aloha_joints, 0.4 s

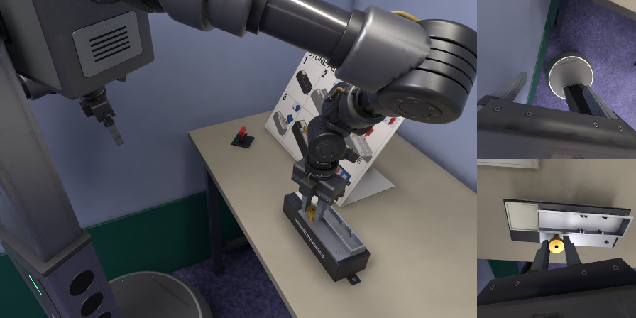R joints 50 71 -100 110 -47 -27 132, 290 -454 93, 0 0 -100, -22 -98 0, 27. L joints -31 -2 -9 134 -49 -93 29, 210 140 126, 18 -8 -98, -43 -90 0, 110. Torso joints 946. Base. Camera -291 -666 739, 62 45 -64, 59 -81 0
[-0.549, -0.027, -0.155, 2.334, -0.849, -1.626, 0.505, 1.00, 0.868, 1.234, -1.742, 1.923, -0.813, -0.467, 2.313, 0.25, 0.946, 0.000, 0.000, 0.000]

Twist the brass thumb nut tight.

[-0.549, -0.027, -0.155, 2.334, -0.849, -1.625, 0.506, 1.00, 0.866, 1.236, -1.737, 1.925, -0.816, -0.467, 2.355, 0.38, 0.946, 0.000, 0.000, 0.000]
